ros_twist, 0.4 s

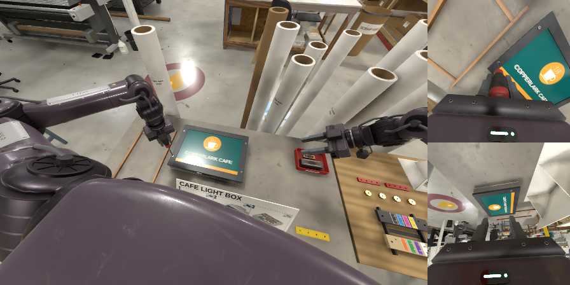R 517 -186 1176, -6 71 -71, -100 -8 1, 47. L 366 377 1080, -1 0 -100, 79 -62 -1, 29. Base. Head 23 57. Camera 119 26 1645, 50 21 -84, 39 -92 0

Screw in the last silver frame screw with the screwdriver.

right_twist: {linear: {x: 0.000, y: 0.000, z: 0.000}, angular: {x: 0.00, y: 0.00, z: 0.00}}
right_gripper: {position: 0.047}
left_twist: {linear: {x: 0.000, y: 0.000, z: 0.000}, angular: {x: 0.00, y: -0.01, z: -0.30}}
left_gripper: {position: 0.000}
cmd_vel: {linear: {x: 0.000, y: 0.000}, angular: {z: 0.000}}
head: {pan: 0.00, tilt: 0.00}
